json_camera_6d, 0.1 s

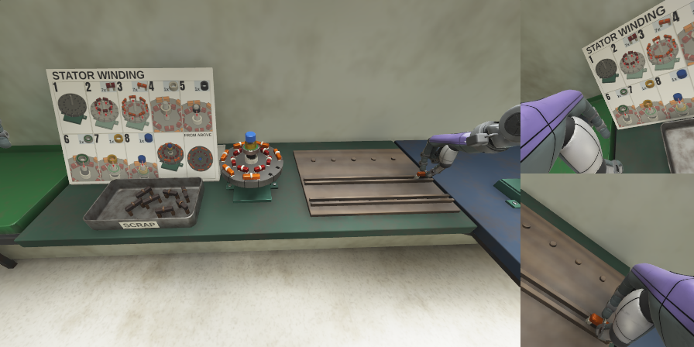R 455 -9 544, 0 76 65, -3 -65 76, 2, tips 15 35 124, 16 60 126, 6 43 74, -10 40 66. L -434 -41 328, 0 75 66, 46 58 -67, 21, tips 15 -22 124, 15 -71 125, 6 -43 74, -10 -40 66. Base. Head -3 41. Camera 388, 0 -75 -66
{"right": {"position": [0.455, -0.009, 0.544], "rotation": [-0.999, 0.023, -0.024, -0.033, -0.654, 0.756], "gripper": 0.002, "thumb": [0.015, 0.035, 0.124], "index": [0.016, 0.060, 0.126], "middle": [0.006, 0.043, 0.074], "ring": [-0.010, 0.040, 0.066]}, "left": {"position": [-0.434, -0.041, 0.328], "rotation": [0.886, -0.306, 0.348, 0.463, 0.580, -0.670], "gripper": 0.021, "thumb": [0.015, -0.022, 0.124], "index": [0.015, -0.071, 0.125], "middle": [0.006, -0.043, 0.074], "ring": [-0.010, -0.040, 0.066]}, "base": [0.000, 0.000, 0.000], "head": [-0.044, 0.716]}

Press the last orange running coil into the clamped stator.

{"right": {"position": [0.453, -0.025, 0.531], "rotation": [-0.999, 0.023, -0.024, -0.033, -0.655, 0.755], "gripper": 0.000, "thumb": [0.016, 0.047, 0.119], "index": [0.018, 0.046, 0.120], "middle": [0.006, 0.043, 0.071], "ring": [-0.010, 0.040, 0.063]}, "left": {"position": [-0.434, -0.041, 0.328], "rotation": [0.886, -0.306, 0.348, 0.463, 0.580, -0.670], "gripper": 0.020, "thumb": [0.015, -0.022, 0.124], "index": [0.015, -0.071, 0.125], "middle": [0.006, -0.043, 0.074], "ring": [-0.010, -0.040, 0.066]}, "base": [0.000, 0.000, 0.000], "head": [-0.045, 0.716]}
